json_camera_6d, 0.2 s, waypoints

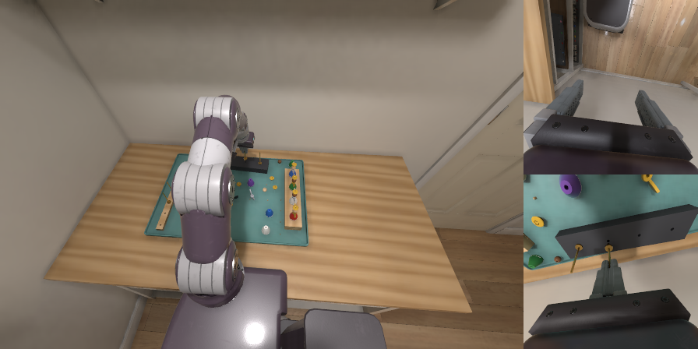R -74 -109 937, 5 31 95, -99 -11 9, 3. L -468 419 324, 0 61 79, -7 79 -61, 94. Base. Head -86 52. Camera 1588, 0 -61 -79
{"right": {"position": [-0.074, -0.109, 0.937], "rotation": [-0.134, 0.944, -0.302, -0.990, -0.112, 0.087], "gripper": 0.003}, "left": {"position": [-0.468, 0.419, 0.324], "rotation": [0.997, 0.056, -0.045, -0.071, 0.787, -0.613], "gripper": 0.094}, "base": [0.000, 0.000, 0.000], "head": [-1.499, 0.909]}

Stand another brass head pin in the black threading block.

{"right": {"position": [-0.074, -0.102, 0.944], "rotation": [-0.125, 0.945, -0.302, -0.991, -0.105, 0.082], "gripper": 0.003}, "left": {"position": [-0.469, 0.419, 0.325], "rotation": [0.997, 0.056, -0.044, -0.071, 0.788, -0.612], "gripper": 0.094}, "base": [0.000, 0.000, 0.000], "head": [-1.497, 0.909]}
